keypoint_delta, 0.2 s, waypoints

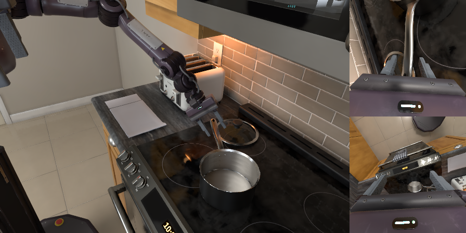R -263 155 385, 14 99 4, -25 0 97, 110. L 150 566 760, 55 79 -27, -82 58 2, 55. Camera 646, 0 56 83, 100 0 0

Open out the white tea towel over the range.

R500500501 L474473512501500498502501505
